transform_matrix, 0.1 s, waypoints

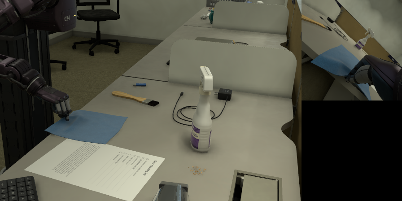R 301 -403 14, 29 1 -96, 96 2 29, 0, tips 12 34 106, 14 44 106, 5 36 62, -8 34 55, -18 33 50. Camera 867 -1409 541, -25 89 -38, 96 29 4
matrix: -0.019 0.958 0.287 0.301 1.000 0.018 0.007 -0.403 0.002 0.287 -0.958 0.014; gripper: 0.000; thumb: 0.012 0.034 0.106; index: 0.014 0.044 0.106; middle: 0.005 0.036 0.062; ring: -0.008 0.034 0.055; little: -0.018 0.033 0.050

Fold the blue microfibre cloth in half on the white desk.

matrix: -0.014 0.987 -0.158 0.316 1.000 0.015 0.004 -0.403 0.006 -0.158 -0.987 0.016; thumb: 0.014 0.051 0.100; index: 0.017 0.027 0.099; middle: 0.005 0.037 0.055; ring: -0.008 0.034 0.051; little: -0.018 0.033 0.045
